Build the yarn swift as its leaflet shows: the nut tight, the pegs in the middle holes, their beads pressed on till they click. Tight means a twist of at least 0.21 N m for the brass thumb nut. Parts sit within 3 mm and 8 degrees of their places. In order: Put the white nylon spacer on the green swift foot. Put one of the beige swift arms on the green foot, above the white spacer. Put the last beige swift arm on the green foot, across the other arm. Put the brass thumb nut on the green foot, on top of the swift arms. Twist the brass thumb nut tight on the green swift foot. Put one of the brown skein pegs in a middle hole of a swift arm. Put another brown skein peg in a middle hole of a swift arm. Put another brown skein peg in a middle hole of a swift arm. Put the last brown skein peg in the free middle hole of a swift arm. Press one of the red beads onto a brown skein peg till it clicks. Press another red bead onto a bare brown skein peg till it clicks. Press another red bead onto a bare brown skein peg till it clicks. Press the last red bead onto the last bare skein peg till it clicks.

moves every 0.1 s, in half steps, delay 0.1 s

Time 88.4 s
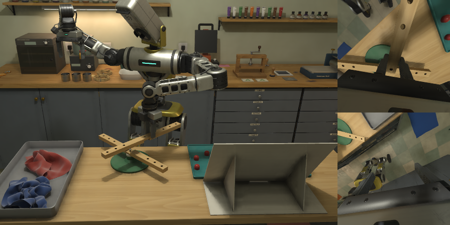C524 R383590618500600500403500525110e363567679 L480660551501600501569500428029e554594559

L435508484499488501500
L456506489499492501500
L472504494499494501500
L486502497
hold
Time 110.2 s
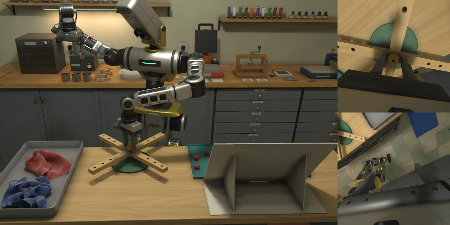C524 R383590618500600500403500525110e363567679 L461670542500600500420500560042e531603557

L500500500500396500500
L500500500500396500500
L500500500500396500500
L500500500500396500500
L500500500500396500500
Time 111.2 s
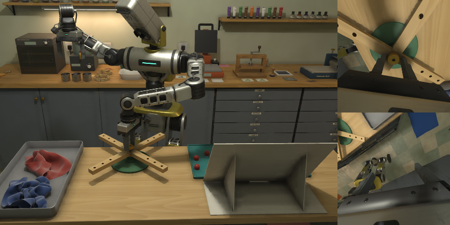C524 R383590619500600500403500525110e363567679 L461670542500600500470500405042e531605557

L500500500500396500500
L500500500500396500500
L500502500500396500500
L500500500500396500500
L500500500500396500500
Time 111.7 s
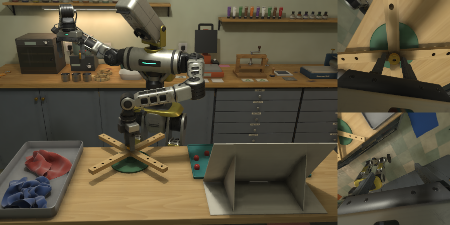C524 R383590619500600500403500525110e363567679 L461670542500600500561500421042e531605557

L500500500500396500500
L500500500500396500500
L500500500500396500500
L500500500500406500500
L500500500500422500500
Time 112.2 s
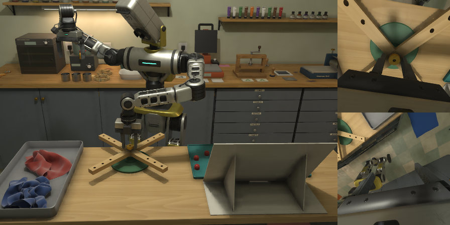C524 R383590619500600500403500525110e363567679 L461670542500600500600500505042e531606557

L500500500500450500500
L500500500500478500500
hold
hold
L500500500500502500460
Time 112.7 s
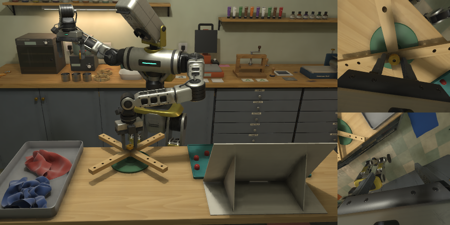C524 R383590619500600500403500525110e363567679 L461670542500600500590500543042e531607557

L500500500500500500460
L499500499500500500473
hold
L499500499500508500500
L499500499500534500500
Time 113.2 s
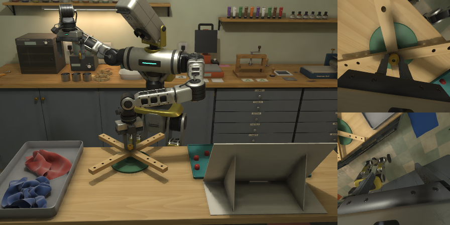C524 R383590619500600500403500525110e363567679 L461670542500600500590500543027e531607557

L499500499500562500500
L499500499500584500500
L499500499500598500500
L499500499500606500500
L499500499500606500500
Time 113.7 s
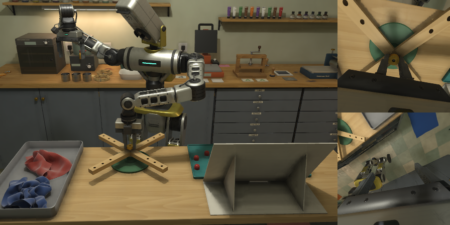C524 R383590619500600500403500525110e363567679 L461670542500600500599500486027e531606557

L497500500500606500500
L497500500500606500500
L497500500500606500500
L497500500500606500500
L497500500500606500500
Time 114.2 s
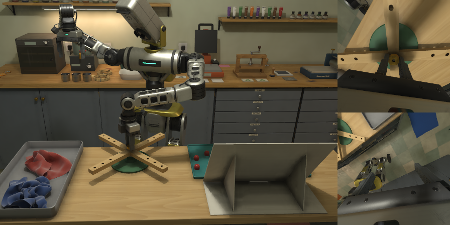C524 R383590619500600500403500525110e363567679 L461670542500600500546500411027e531605557

L497500500500608500500
L497500500500608500500
L497500500501606501500
L497500500501606501500
L497500500500606500500
